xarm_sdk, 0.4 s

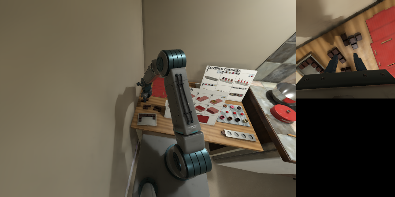R 523 249 74, 0 1 -100, 91 -41 0, 45. Base. Head 8 54. Camera -4 160 816, 58 8 -81, 14 -99 0
arm.set_servo_cartesian([522.7, 248.9, 74.1, -180.0, -0.6, 66.0])
arm.set_gripper_position(347)
base.move(0.0, 0.0, 0.0)
head.move(8.0, 54.0)

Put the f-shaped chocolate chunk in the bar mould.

arm.set_servo_cartesian([559.2, 247.5, 60.5, -180.1, 0.0, 83.0])
arm.set_gripper_position(354)
